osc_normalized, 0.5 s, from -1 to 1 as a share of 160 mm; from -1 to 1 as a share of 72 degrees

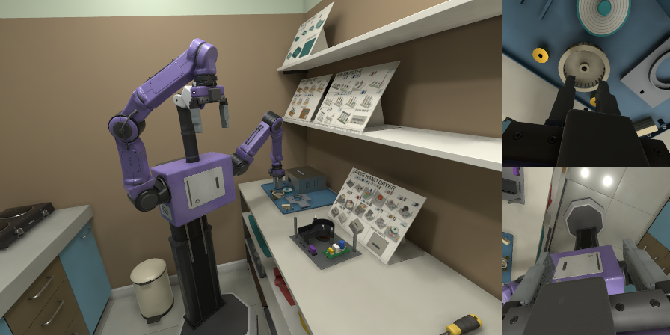R 351 -73 598, 0 0 -100, 0 -100 0, 94. L 32 613 80, 0 0 -100, 100 -1 0, 30. Base. Camera 975 -497 682, -70 65 -30, 70 71 -8

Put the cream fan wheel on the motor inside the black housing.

[0.000, 0.000, 0.000, 0.000, 0.000, 0.000, -1.00, -0.001, 0.003, -0.038, 0.000, 0.000, 0.000, 0.36, 0.000, 0.000, 0.000]
